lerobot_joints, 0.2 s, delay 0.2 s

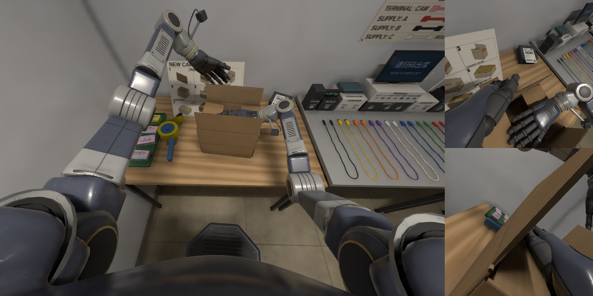R joints 8 44 -15 53 73 -86 -83, 567 -23 895, 4 45 -89, 3 89 45, 29, tips 54 104 74, 27 143 97, 5 154 101, -17 145 98, -39 122 87. L joints 5 88 -33 18 74 -96 14, 633 45 1092, -60 -53 -60, -80 37 48, 28, tips 56 -104 74, 26 -141 100, 4 -153 102, -17 -145 97, -40 -123 85. Torso joints 587. Base. Head 3 56. Camera 103 4 1436, 56 3 -83, 6 -100 0
{"right_j1.pos": 7.8, "right_j2.pos": 44.4, "right_j3.pos": -14.8, "right_j4.pos": 52.9, "right_j5.pos": 73.3, "right_j6.pos": -86.2, "right_j7.pos": -82.5, "right_grip.pos": 30, "right_thumb_x.pos": 54.3, "right_thumb_y.pos": 104.5, "right_thumb_z.pos": 74.0, "right_index_x.pos": 26.8, "right_index_y.pos": 143.3, "right_index_z.pos": 97.2, "right_middle_x.pos": 4.5, "right_middle_y.pos": 153.7, "right_middle_z.pos": 101.3, "right_ring_x.pos": -17.5, "right_ring_y.pos": 145.0, "right_ring_z.pos": 97.7, "right_little_x.pos": -39.4, "right_little_y.pos": 121.7, "right_little_z.pos": 87.0, "left_j1.pos": 4.6, "left_j2.pos": 87.9, "left_j3.pos": -32.7, "left_j4.pos": 17.7, "left_j5.pos": 73.8, "left_j6.pos": -96.5, "left_j7.pos": 14.1, "left_grip.pos": 29, "left_thumb_x.pos": 55.6, "left_thumb_y.pos": -103.5, "left_thumb_z.pos": 74.1, "left_index_x.pos": 26.3, "left_index_y.pos": -140.7, "left_index_z.pos": 100.5, "left_middle_x.pos": 4.0, "left_middle_y.pos": -152.9, "left_middle_z.pos": 101.5, "left_ring_x.pos": -17.5, "left_ring_y.pos": -145.1, "left_ring_z.pos": 97.4, "left_little_x.pos": -40.2, "left_little_y.pos": -122.8, "left_little_z.pos": 84.7, "t1.pos": 586.5, "forward.pos": 0.0, "left.pos": 0.0, "turn_left.pos": 0.0, "pan.pos": 3.5, "tilt.pos": 56.1}

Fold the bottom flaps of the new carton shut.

{"right_j1.pos": 7.7, "right_j2.pos": 44.0, "right_j3.pos": -14.2, "right_j4.pos": 50.9, "right_j5.pos": 74.4, "right_j6.pos": -86.0, "right_j7.pos": -84.1, "right_grip.pos": 30, "right_thumb_x.pos": 56.4, "right_thumb_y.pos": 103.9, "right_thumb_z.pos": 74.6, "right_index_x.pos": 25.9, "right_index_y.pos": 141.7, "right_index_z.pos": 99.1, "right_middle_x.pos": 4.5, "right_middle_y.pos": 152.6, "right_middle_z.pos": 103.3, "right_ring_x.pos": -17.5, "right_ring_y.pos": 144.2, "right_ring_z.pos": 98.1, "right_little_x.pos": -39.8, "right_little_y.pos": 123.3, "right_little_z.pos": 84.7, "left_j1.pos": 11.1, "left_j2.pos": 79.0, "left_j3.pos": -35.4, "left_j4.pos": 40.9, "left_j5.pos": 75.9, "left_j6.pos": -99.3, "left_j7.pos": 22.5, "left_grip.pos": 30, "left_thumb_x.pos": 56.1, "left_thumb_y.pos": -103.3, "left_thumb_z.pos": 74.2, "left_index_x.pos": 26.4, "left_index_y.pos": -142.9, "left_index_z.pos": 97.2, "left_middle_x.pos": 4.1, "left_middle_y.pos": -152.9, "left_middle_z.pos": 101.5, "left_ring_x.pos": -17.4, "left_ring_y.pos": -145.1, "left_ring_z.pos": 97.5, "left_little_x.pos": -39.9, "left_little_y.pos": -122.1, "left_little_z.pos": 85.3, "t1.pos": 585.4, "forward.pos": 0.0, "left.pos": 0.0, "turn_left.pos": 0.0, "pan.pos": 3.5, "tilt.pos": 56.0}
